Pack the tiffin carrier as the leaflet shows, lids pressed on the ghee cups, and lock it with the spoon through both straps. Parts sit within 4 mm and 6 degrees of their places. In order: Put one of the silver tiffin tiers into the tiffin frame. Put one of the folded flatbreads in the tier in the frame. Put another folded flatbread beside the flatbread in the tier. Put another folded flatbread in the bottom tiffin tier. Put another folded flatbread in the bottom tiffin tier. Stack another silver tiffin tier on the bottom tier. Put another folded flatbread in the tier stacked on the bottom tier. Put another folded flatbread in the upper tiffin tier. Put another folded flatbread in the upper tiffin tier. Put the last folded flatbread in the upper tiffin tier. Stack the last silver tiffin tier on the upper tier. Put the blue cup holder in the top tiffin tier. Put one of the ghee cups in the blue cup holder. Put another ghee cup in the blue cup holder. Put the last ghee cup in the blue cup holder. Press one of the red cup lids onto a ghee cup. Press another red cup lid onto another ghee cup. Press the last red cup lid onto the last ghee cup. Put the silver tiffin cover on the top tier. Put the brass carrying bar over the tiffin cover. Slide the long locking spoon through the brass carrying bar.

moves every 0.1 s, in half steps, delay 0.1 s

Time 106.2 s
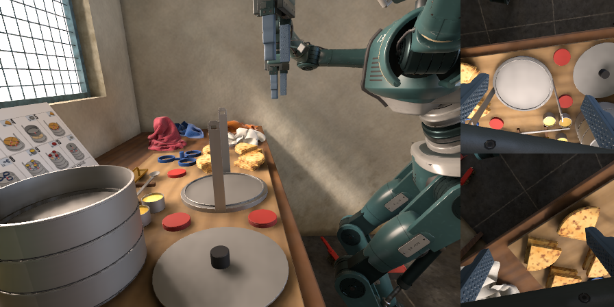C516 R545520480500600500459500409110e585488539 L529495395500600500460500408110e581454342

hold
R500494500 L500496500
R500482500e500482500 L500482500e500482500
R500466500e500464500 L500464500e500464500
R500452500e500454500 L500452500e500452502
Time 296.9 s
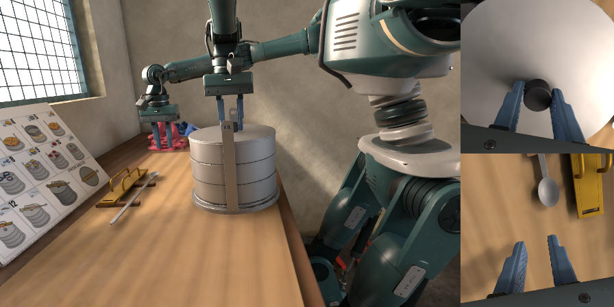C516 R449551457501600500400501506026e514486493 L504532412500600500400500506035e507459339

hold
L500498500
L500488500
L498476500
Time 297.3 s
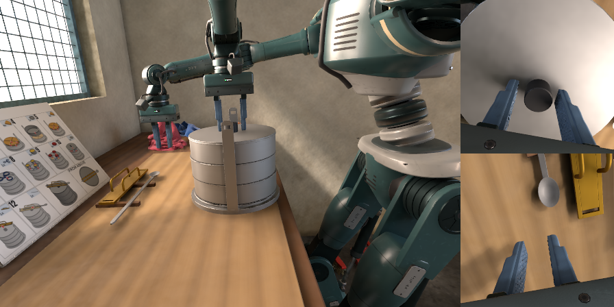C516 R449551457501600500400501506026e514486493 L504532412500600500400500506044e507459339

L490460497
L474452491
L439462485
L407482481500500500515e500502496
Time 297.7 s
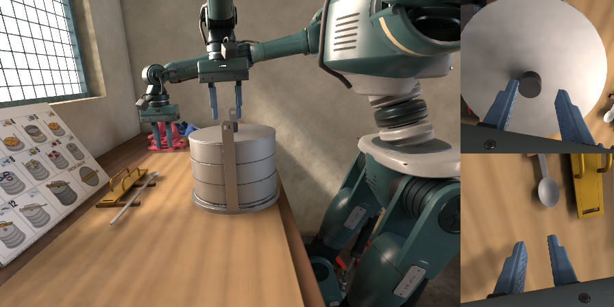C516 R449551457501600500400501506026e514486493 L500523410500600500400500506044e509456337

L387502474e496512500
L380514468e492524506
L380530468e489534517
L382546470500498502500e485540529
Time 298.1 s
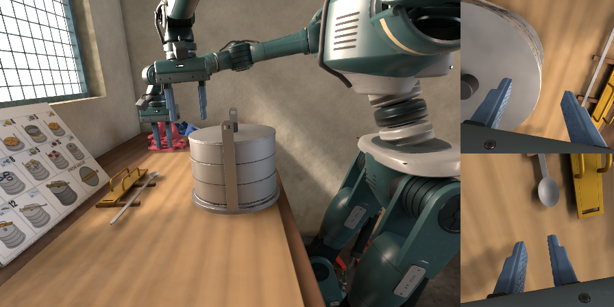C516 R449551457501600500400501506026e514486493 L476524405501600500400501506059e508458337

L393568473e484550537
L403584477e484562545
L413592480e487566553
L421590486e493564562
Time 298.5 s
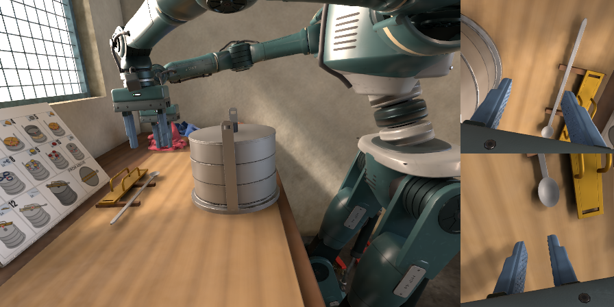C516 R449551457501600500400501506026e514486493 L454538399501600500400501505059e505469344

L443574491
L468554494
L484530497
L494518500
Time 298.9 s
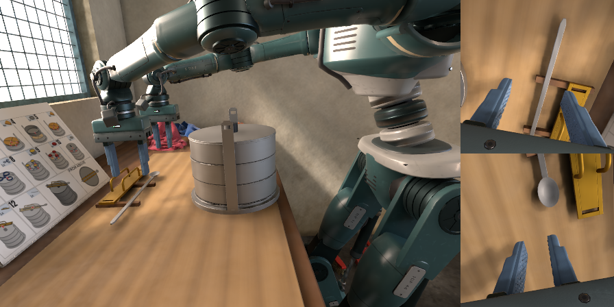C516 R449551457501600500400501506026e514486493 L444552397500600500400500505059e504480355

hold
hold
hold
hold
B501498500
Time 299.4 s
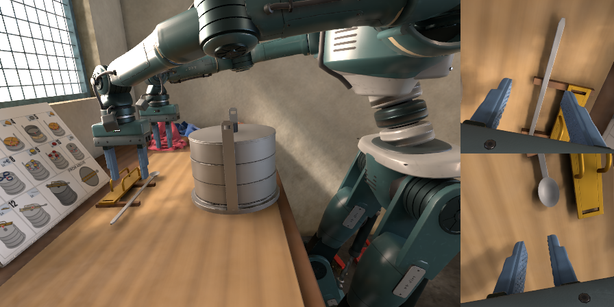C516 R449551457501600500400501506026e514486493 L443554397500600500400500505059e504482356

B504493500
B508486500
L500502502 B513480500
B516474500
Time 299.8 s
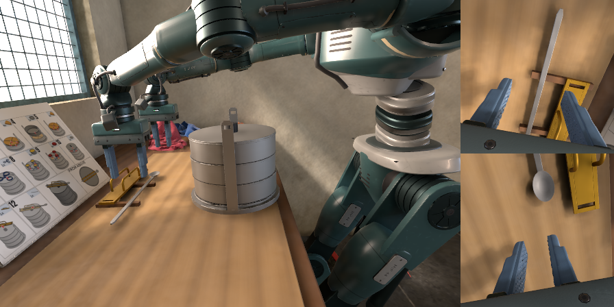C516 R447551461501600500400501506026e512486496 L441553401500600500400500505059e503482359

B518469500
B519466500
B520466500
B520467500
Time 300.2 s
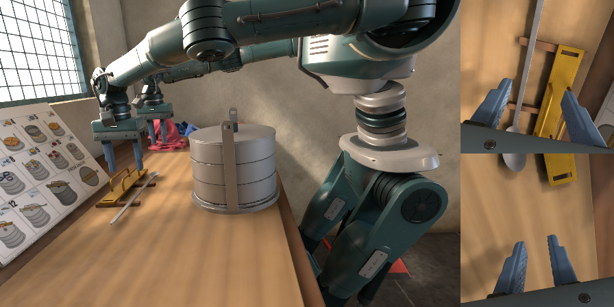C516 R440551475501600500400501506026e506486509 L434554415500600500400500505059e496482372

B519469501
B516473501
B512479500
B508486500
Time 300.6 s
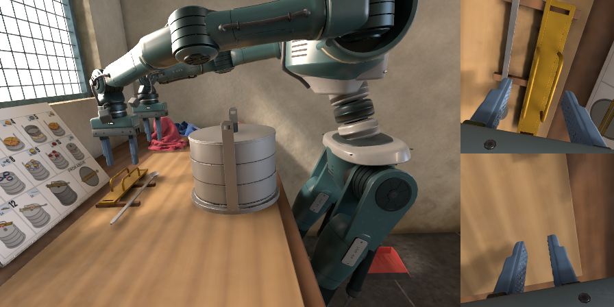C516 R433551488501600500400501506026e498486522 L427554427500600500400500505059e489482385

B505493500
hold
hold
hold
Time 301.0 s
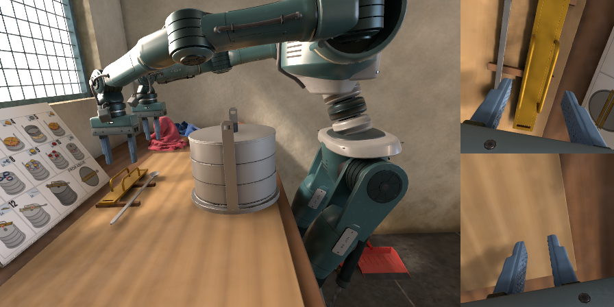C516 R431551490501600500400501506026e496486526 L425554430500600500400500505059e486482389

hold
hold
L500506502
L500514502
L500526504
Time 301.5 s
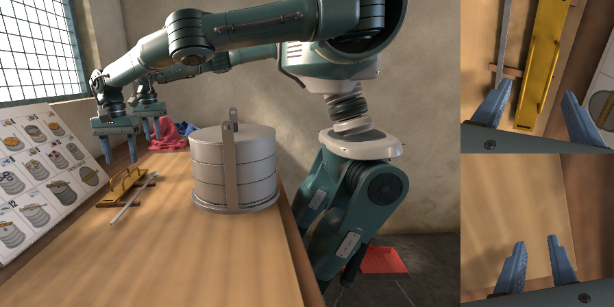C516 R431551490501600500400501506026e496486526 L426554430500600500400500505059e487482389

L498534504
L500538504
L502536504
L502526502
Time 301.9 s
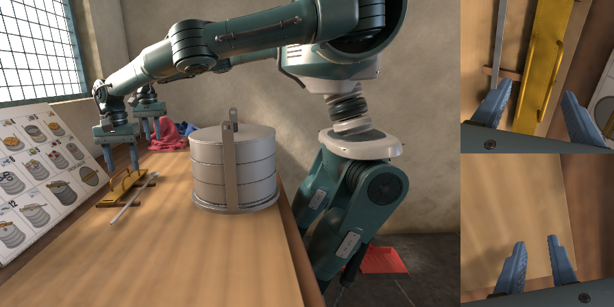C516 R431551490501600500400501506026e496486526 L425561431500600500400500505059e487487392

L498512500500498500460
L498504498500498500460
L500502500500500500460
L500500500500500500460
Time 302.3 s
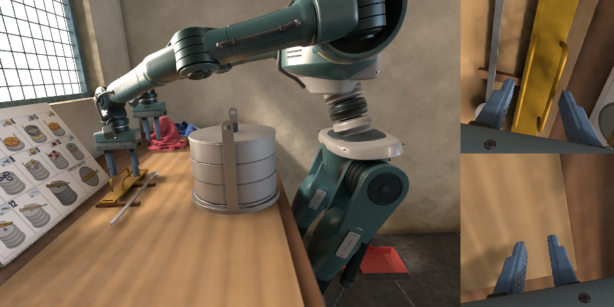C516 R431551490501600500400501506026e496486526 L426564431500600500400500504049e488489394

L500500500500500500460
hold
hold
L502492500
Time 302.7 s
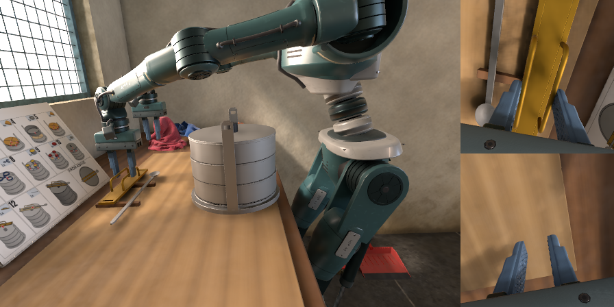C516 R431551490501600500400501506026e496486526 L426564431500600500400500505037e488489394

L506480500
L522458495
L544438490e494444422
L567424485e499430408
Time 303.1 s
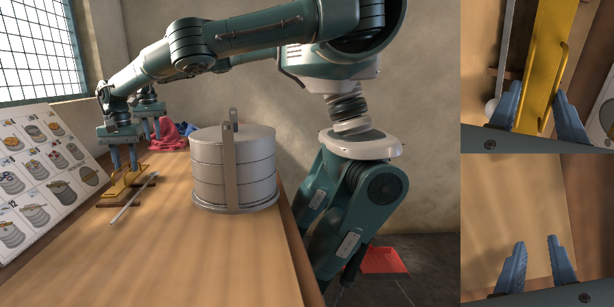C516 R431551490501600500400501506026e496486526 L429558431499600500400499505037e487486389

L579424484e510434411
L568438489e511450437
L548458492
L524480495
